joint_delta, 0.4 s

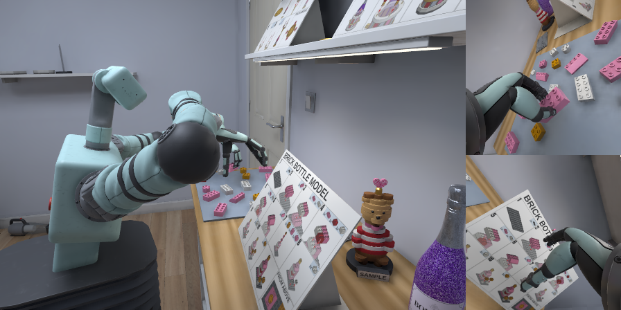R joints 137 92 -80 142 -146 131 -144, 413 -265 263, 16 -27 -95, 94 -27 23, 81, tips 13 -10 103, 18 89 104, 3 89 105. L joints 72 62 -35 93 117 -89 11, 589 194 103, 0 0 -100, -54 84 0, 19, tips 13 -21 104, 17 -52 106, 4 -53 106. Torso joints 155. Base. Camera 98 -876 504, 40 87 -29, 91 -43 -2

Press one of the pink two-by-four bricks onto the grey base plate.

R500501501501501500500500t500500500 L583380463371506466435485t505458478i499528486m501515493 B500500500
